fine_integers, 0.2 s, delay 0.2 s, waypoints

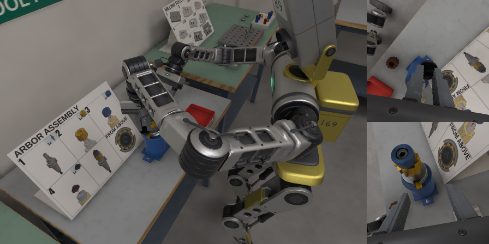R 506 -8 1003, 26 59 -76, 92 -38 2, 60. L 485 209 1077, 0 0 -100, 97 25 0, 15. Base. Camera 241 727 1642, 16 -70 -70, -97 -23 1
50581,-790,100348,-21935,-14815,-8236,5960,48512,20913,107684,-19180,-24870,27,1517,0,0,0

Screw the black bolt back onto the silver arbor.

52348,-8503,94707,-21937,-14914,-8141,5958,50179,12395,107239,-19968,-24352,36,18,-72,-1,3
